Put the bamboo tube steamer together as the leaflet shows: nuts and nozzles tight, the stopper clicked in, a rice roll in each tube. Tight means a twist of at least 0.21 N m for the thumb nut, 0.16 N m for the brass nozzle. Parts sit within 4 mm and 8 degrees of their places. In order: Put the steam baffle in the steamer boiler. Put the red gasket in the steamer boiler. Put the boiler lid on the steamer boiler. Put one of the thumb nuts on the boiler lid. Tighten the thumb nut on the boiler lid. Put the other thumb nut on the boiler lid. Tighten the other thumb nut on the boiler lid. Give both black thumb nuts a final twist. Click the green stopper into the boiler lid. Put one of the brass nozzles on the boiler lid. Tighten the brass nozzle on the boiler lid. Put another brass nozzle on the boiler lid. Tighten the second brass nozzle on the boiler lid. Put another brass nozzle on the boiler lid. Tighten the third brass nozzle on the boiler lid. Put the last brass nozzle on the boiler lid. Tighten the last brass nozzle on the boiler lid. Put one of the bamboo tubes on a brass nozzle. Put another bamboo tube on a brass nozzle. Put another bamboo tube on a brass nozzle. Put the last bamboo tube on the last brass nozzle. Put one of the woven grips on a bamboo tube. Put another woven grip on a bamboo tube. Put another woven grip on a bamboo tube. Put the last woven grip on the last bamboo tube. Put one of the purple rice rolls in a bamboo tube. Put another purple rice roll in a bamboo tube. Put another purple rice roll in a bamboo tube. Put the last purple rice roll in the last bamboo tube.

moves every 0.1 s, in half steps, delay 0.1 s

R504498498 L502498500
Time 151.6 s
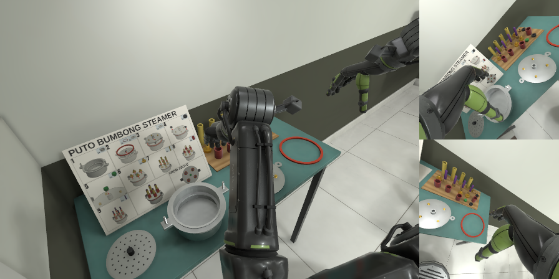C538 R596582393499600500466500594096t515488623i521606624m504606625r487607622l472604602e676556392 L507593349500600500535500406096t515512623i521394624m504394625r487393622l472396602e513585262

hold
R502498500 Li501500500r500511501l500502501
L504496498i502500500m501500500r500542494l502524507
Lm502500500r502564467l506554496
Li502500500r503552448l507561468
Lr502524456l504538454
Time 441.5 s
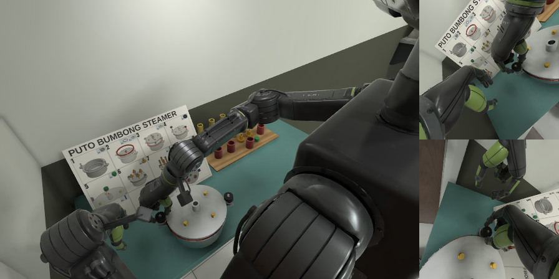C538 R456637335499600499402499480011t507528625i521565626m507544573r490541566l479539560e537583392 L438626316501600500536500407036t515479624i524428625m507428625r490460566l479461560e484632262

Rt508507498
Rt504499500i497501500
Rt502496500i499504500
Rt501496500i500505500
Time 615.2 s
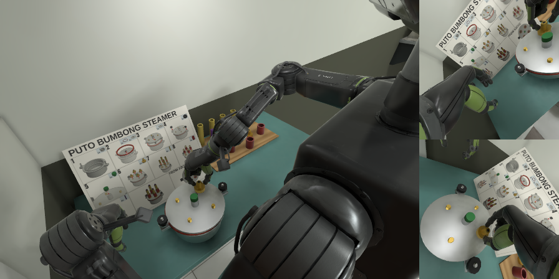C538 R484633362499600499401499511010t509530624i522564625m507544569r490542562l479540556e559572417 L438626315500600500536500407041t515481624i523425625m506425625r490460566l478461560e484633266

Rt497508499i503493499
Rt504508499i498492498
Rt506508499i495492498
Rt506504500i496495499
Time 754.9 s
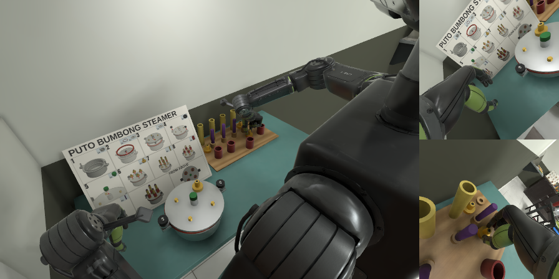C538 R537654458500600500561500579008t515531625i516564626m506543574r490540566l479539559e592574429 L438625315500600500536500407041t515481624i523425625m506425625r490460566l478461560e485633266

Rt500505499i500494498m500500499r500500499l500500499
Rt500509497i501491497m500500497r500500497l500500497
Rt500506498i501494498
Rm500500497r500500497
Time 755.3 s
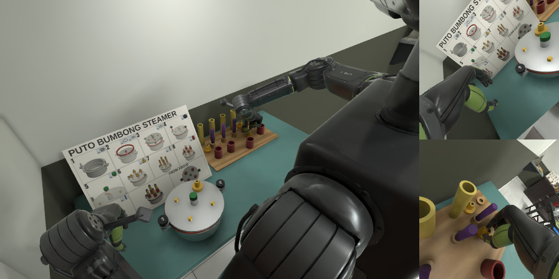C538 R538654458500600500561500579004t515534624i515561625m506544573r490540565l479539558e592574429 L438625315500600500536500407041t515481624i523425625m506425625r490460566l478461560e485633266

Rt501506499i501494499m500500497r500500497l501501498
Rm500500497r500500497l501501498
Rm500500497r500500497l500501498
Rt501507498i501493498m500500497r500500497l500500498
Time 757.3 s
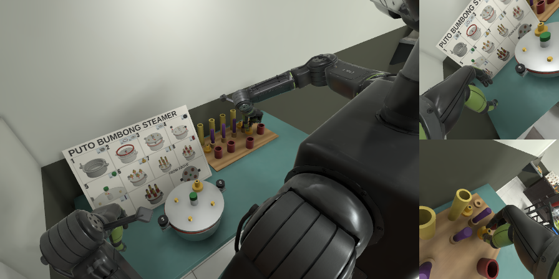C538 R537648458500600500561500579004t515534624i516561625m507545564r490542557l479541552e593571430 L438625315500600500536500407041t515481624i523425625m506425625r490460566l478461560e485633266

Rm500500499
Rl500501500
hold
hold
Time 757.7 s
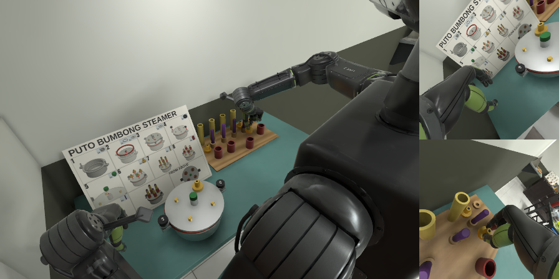C538 R537646458499600500561500579004t515534624i515561625m507545563r490543556l478542551e593570430 L438625315500600500536500407041t515481624i523425625m506425625r490460566l478461560e484633266

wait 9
R502486500
R502474500
R500464500
R500456498
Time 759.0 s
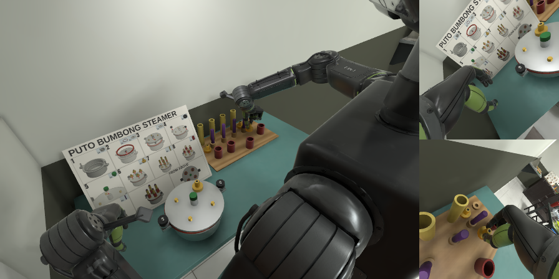C538 R537644458500600500561500579004t515534624i515561625m507545563r490543556l478542551e594569430 L438625315500600500536500407041t515481624i523425625m506425625r490460566l478461560e485633266

R502442498500498500500
R502434498500496500500
R498432492500492500500e508466502
R493436482500486500500 Le500498500
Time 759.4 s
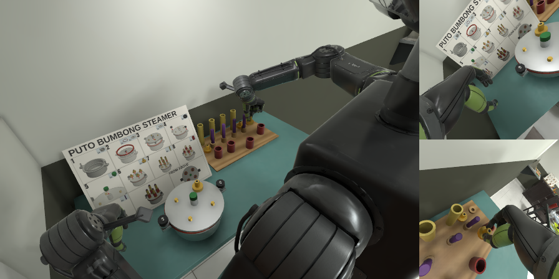C538 R537633458499600500560500580004t515534624i515561625m507545563r490543556l478542551e596564430 L438625315500600500536500407041t515481624i523425625m506425625r490460566l478461560e485633266

R485454469500476500500e508472500
R480478453500468498500
R473482447500464500500
R471492443500464500500
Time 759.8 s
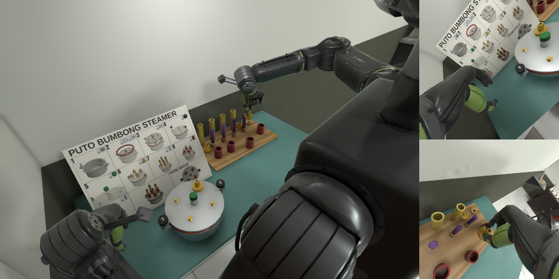C538 R534623452500600500546500589004t515534624i515561625m507545563r490543556l478542551e598559430 L438625315500600500536500407041t515481624i523425625m506425625r490460566l478461560e485633265

R471492445500464500500
R471492445500464500500e492490498
R471492445498464502500
R473490445498464500500
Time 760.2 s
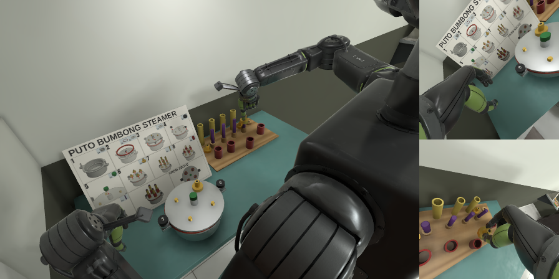C538 R528622440500600501520499598004t515534624i515561625m507545563r490543556l478542551e596557430 L438626315500600500536500407041t515481624i523425625m506425625r490460566l478461560e485633265

R473488443500464500500
R473494441500464500500
R473494443500464502500e482492497
R471494445498464502500
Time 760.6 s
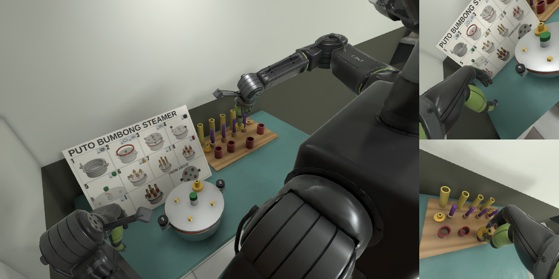C538 R521620428500600500493500600004t515534624i515561625m507545563r490543556l478542551e593557430 L438625315500600500536500407041t515481624i523425625m506425625r490460566l478461560e484634266

R471492443500464500500
R473492443500464500500
R473492441500464502500
R475492443498464502500e482492495
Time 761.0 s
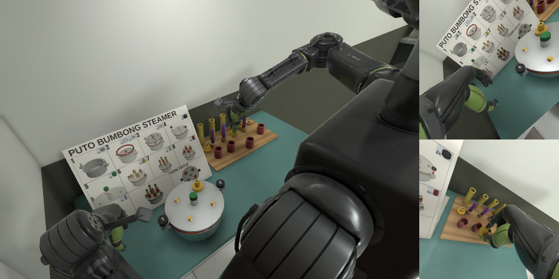C538 R515619416500600500466500594004t515534624i515561625m507545563r490543556l478542551e589555429 L438626315500600500536500407041t515481624i523425625m506425625r490460566l478461560e485633265

R475492445498464500500
R475490447500464500500
R471492447500464500500
R470496449500464500500
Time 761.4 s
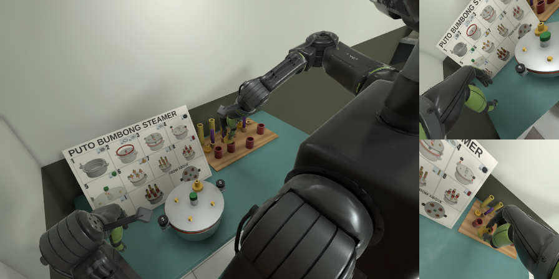C538 R509618404499600500442500582004t515534624i515561625m507545563r490543556l478542551e585554428 L438625315500600500536500407041t515481624i523425625m506425625r490460566l478461560e485633266

R468498451500464502500e476498493
R468498453498464502500
R466500456498464500500
R466502456500464500500
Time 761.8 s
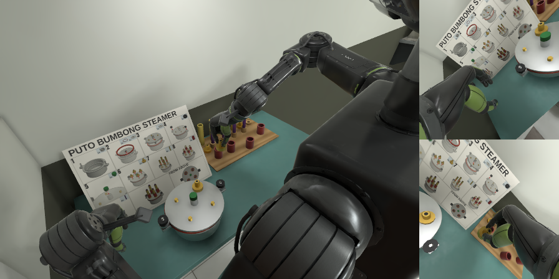C538 R501618393499600499423500563004t515534624i515561625m507545563r490543556l478542551e579554426 L438626315500600500536500407041t515481624i523425625m506425625r490460566l478461560e484633266

R466502456500464502500
R464500456500464502500e471498489
R464498458500464502500
R464496458500464502500
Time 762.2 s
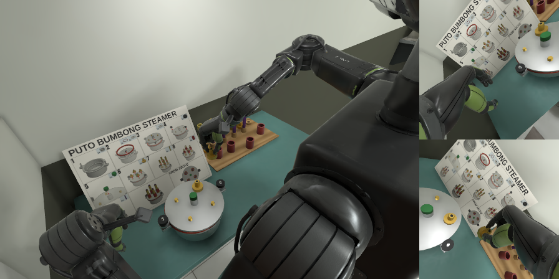C538 R493619384500600499408500540004t515534624i515561625m507545563r490543556l478542551e573554424 L438625315500600500536500407041t515481624i523425625m506425625r490460566l478461560e485633266

R466498456498464500500
R466500456498464500500
R466500458500464502500
R466500458500464502500e469498481
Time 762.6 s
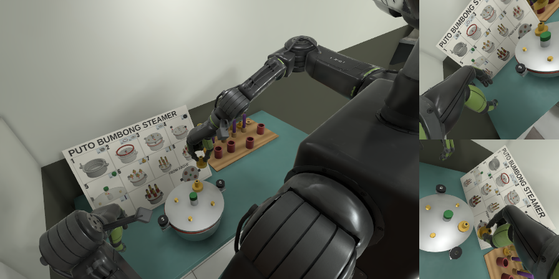C538 R485619374500600499401501514004t515534624i515561625m507545563r490543556l478542551e566555421 L438626315500600500536500407041t515481624i523425625m506425625r490460566l478461560e485633265

R468498457498464502500
R466498456500464502500
R466498456500464500500
R466500456500464500500
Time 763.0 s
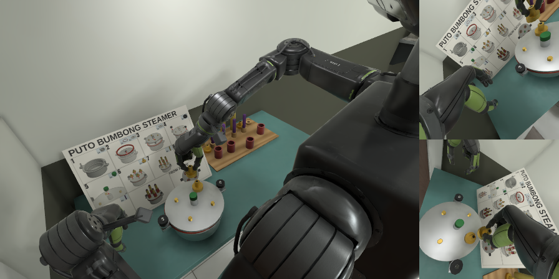C538 R477620365500600499401500487004t515535624i515561625m507545563r490543556l478542551e559555417 L438625315500600500536500407041t515481624i523425625m506425625r490460566l478461560e484634266

R466500458498464502500
R468500457498466502500e463514472
R472506463500468502500
R479510471500472502500
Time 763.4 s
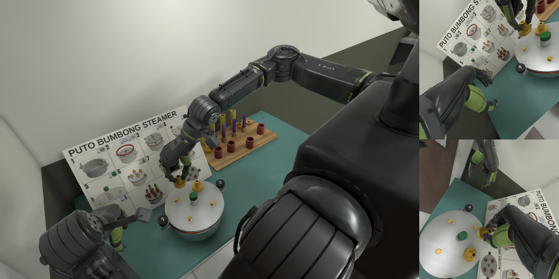C538 R469621355501600498408500461004t515535624i515561625m507545563r490543556l478542551e551558411 L438625315500600500536500407041t515481624i523425625m506425625r490460566l478461560e485633266

R489522482500484500500
R496522492
R502524500
R504520500
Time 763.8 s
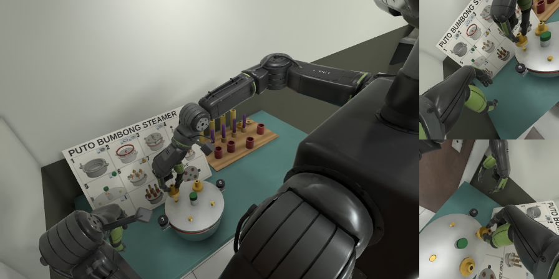C538 R465625351501600499414500449004t515535624i515561625m507545563r490543556l478542551e547563408 L438626315500600500536500407041t515481624i523425625m506425625r490460566l478461560e485633265

R504516502
R504512500
hold
hold
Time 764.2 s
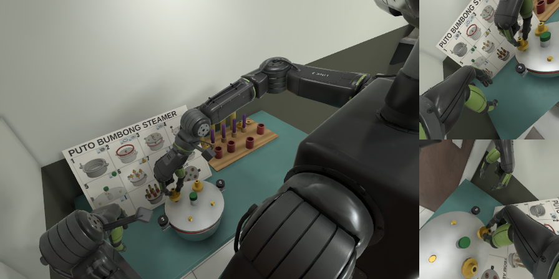C538 R465629351501600499414500449004t515535624i515561625m507545563r490543556l478542551e547565407 L438625315500600500536500407041t515481624i523425625m506425625r490460566l478461560e485633265

hold
hold
hold
R504496502
hold
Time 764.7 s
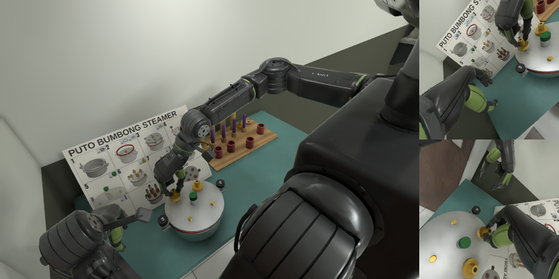C538 R465629351500600499414500449004t515535624i515561625m507545563r490543556l478542551e546565407 L438626315500600500536500407041t515481624i523425625m506425625r490460566l478461560e485633265

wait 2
R504500498
R506502496
R506502494
R504502496
